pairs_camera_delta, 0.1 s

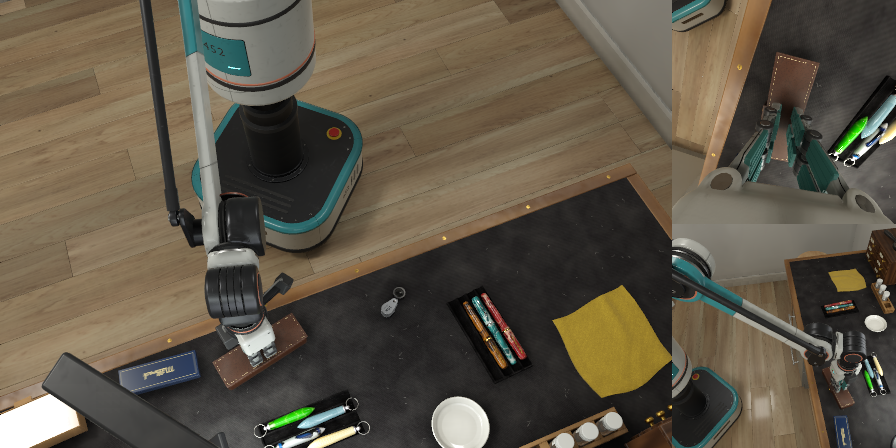R -136 214 1161, 3 47 88, 55 73 -41, 17. Camera 1167, -3 -48 -88

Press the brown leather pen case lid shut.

position x=+1 y=+2 z=+4 rotation rx=-0.1 ry=+0.1 rz=-0.1 grip=+1
